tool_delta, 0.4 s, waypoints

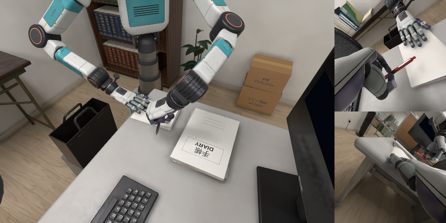R -156 617 618, 30 95 -13, 86 -33 -40, 26, tips 55 104 74, 27 140 92, 4 150 97, -17 141 93, -40 121 81. L -37 514 443, 0 100 -1, 99 0 -17, 0, tips 18 -37 104, 19 -55 103, 7 -33 70, -8 -28 64, -17 -31 57. Camera 1273, -1 71 70, 100 2 0

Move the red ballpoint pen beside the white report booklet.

R501496505504501500485t500500500i500500500m500486514r499499501l500499501 L524517500500500527500t500493496i501506496m500500500r500500500l501500501
